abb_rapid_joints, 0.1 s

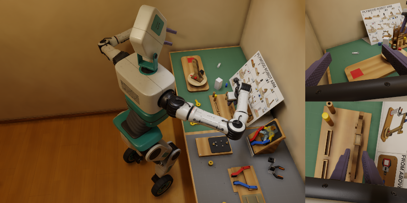R joints 81 69 -86 101 -86 68 -25, 493 -308 70, 20 28 -94, 82 -57 0, 30. L joints 16 72 -13 92 -34 52 -77, 539 313 226, 55 -82 -18, -83 -56 0, 128. Torso joints 311. Base. Camera -522 -830 1407, 37 51 -77, 77 -64 -5
T_ROB_R: MoveAbsJ [81.2,69.0,-86.3,101.2,-85.7,67.6,-24.7], vmax, fine, tool0;
T_ROB_R: g_MoveTo 30.2;
T_ROB_L: MoveAbsJ [15.6,71.5,-13.1,91.5,-33.6,52.0,-77.3], vmax, fine, tool0;
T_ROB_L: g_MoveTo 128.0;
Set_torso [311.0];
Set_base [0.0,0.0,0.0];

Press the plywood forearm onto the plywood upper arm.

T_ROB_R: MoveAbsJ [79.1,67.7,-87.1,100.5,-87.3,65.1,-24.3], vmax, fine, tool0;
Set_base [-0.1,0.0,0.0];
